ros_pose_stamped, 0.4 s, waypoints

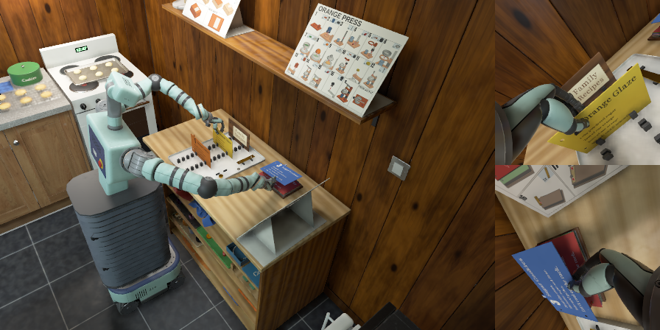R 693 -416 82, 92 40 -5, 1 -13 -99, 0, tips 12 34 104, 16 43 105, 4 44 105. L 634 44 126, 10 -9 -99, -99 -6 -9, 11, tips 12 -28 105, 18 -51 106, 3 -51 105. Base. Camera -251 -1481 1391, 44 62 -65, 83 -56 3
right_pose: {position: {x: 0.6933, y: -0.4158, z: 0.0825}, orientation: {x: -0.629, y: 0.357, z: -0.415, w: 0.553}}
right_gripper: {position: 0.0000}
right_thumb: {thumb_x: 0.0117, thumb_y: 0.0336, thumb_z: 0.1040}
right_index: {index_x: 0.0156, index_y: 0.0430, index_z: 0.1052}
right_middle: {middle_x: 0.0037, middle_y: 0.0437, middle_z: 0.1053}
left_pose: {position: {x: 0.6337, y: 0.0443, z: 0.1262}, orientation: {x: -0.726, y: 0.684, z: -0.068, w: 0.000}}
left_gripper: {position: 0.0107}
left_thumb: {thumb_x: 0.0122, thumb_y: -0.0276, thumb_z: 0.1047}
left_index: {index_x: 0.0180, index_y: -0.0508, index_z: 0.1058}
left_middle: {middle_x: 0.0031, middle_y: -0.0509, middle_z: 0.1052}
base: {forward: 0.0000, left: 0.0000, turn_left: 0.000}

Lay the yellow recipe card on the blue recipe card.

right_pose: {position: {x: 0.6938, y: -0.4159, z: 0.0809}, orientation: {x: -0.630, y: 0.361, z: -0.404, w: 0.555}}
right_thumb: {thumb_x: 0.0124, thumb_y: 0.0484, thumb_z: 0.0981}
right_index: {index_x: 0.0161, index_y: 0.0322, index_z: 0.1011}
right_middle: {middle_x: 0.0034, middle_y: 0.0400, middle_z: 0.1029}
left_pose: {position: {x: 0.6337, y: 0.0442, z: 0.1263}, orientation: {x: -0.726, y: 0.684, z: -0.068, w: 0.000}}
left_gripper: {position: 0.0109}
left_thumb: {thumb_x: 0.0122, thumb_y: -0.0275, thumb_z: 0.1047}
left_index: {index_x: 0.0181, index_y: -0.0506, index_z: 0.1057}
left_middle: {middle_x: 0.0031, middle_y: -0.0507, middle_z: 0.1053}
